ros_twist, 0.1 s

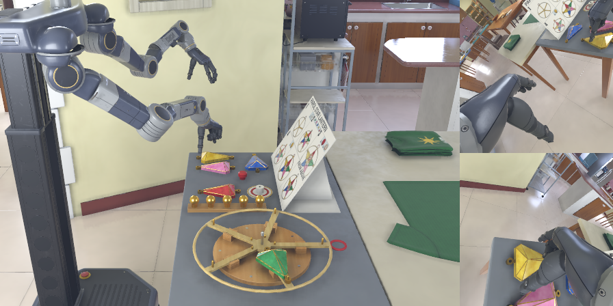R 460 251 841, 0 -1 -100, 48 88 -1, 69, tips 15 -10 124, 15 104 124, 6 43 74, -10 40 66, -21 39 60. L 420 631 999, -1 0 -100, -90 43 0, 96, tips 15 12 123, 21 -106 124, 4 -106 125, -13 -107 122, -28 -104 102. Base. Camera 521 -1543 1650, 1 90 -43, 100 -1 1

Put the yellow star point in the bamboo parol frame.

right_twist: {linear: {x: 0.004, y: 0.009, z: -0.124}, angular: {x: 0.00, y: 0.00, z: 0.00}}
right_gripper: {position: 0.069}
right_thumb: {thumb_x: 0.000, thumb_y: 0.000, thumb_z: 0.000}
right_index: {index_x: 0.000, index_y: 0.000, index_z: 0.000}
right_middle: {middle_x: 0.000, middle_y: 0.000, middle_z: 0.000}
right_ring: {ring_x: 0.000, ring_y: 0.000, ring_z: 0.000}
right_little: {little_x: 0.000, little_y: 0.000, little_z: 0.000}
left_twist: {linear: {x: 0.000, y: 0.000, z: 0.000}, angular: {x: 0.00, y: 0.00, z: 0.00}}
left_gripper: {position: 0.096}
left_thumb: {thumb_x: 0.000, thumb_y: 0.000, thumb_z: 0.000}
left_index: {index_x: 0.000, index_y: 0.000, index_z: 0.000}
left_middle: {middle_x: 0.000, middle_y: 0.000, middle_z: 0.000}
left_ring: {ring_x: 0.000, ring_y: 0.000, ring_z: 0.000}
left_little: {little_x: 0.000, little_y: 0.000, little_z: 0.000}
cmd_vel: {linear: {x: 0.000, y: 0.000}, angular: {z: 0.00}}
